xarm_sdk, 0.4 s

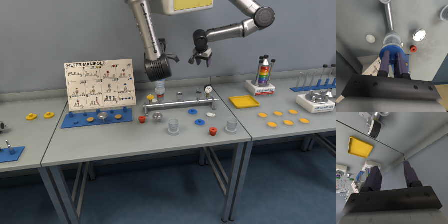R -10 -209 280, 9 -41 -91, 98 21 0, 53. L 118 34 235, 0 0 -100, -58 82 0, 15. Base. Camera -786 846 732, 61 -59 -52, -70 -71 -1
right.set_servo_cartesian([-9.8, -209.3, 279.5, 180.0, 25.0, 102.0])
right.set_gripper_position(483)
left.set_servo_cartesian([117.6, 34.3, 235.1, -179.8, 0.0, -144.7])
left.set_gripper_position(132)
base.move(0.0, 0.0, 0.0)

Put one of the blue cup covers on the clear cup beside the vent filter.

left.set_servo_cartesian([116.7, 35.5, 232.6, -179.8, 0.0, -144.7])
left.set_gripper_position(1)
base.move(-0.1, -0.1, 0.0)
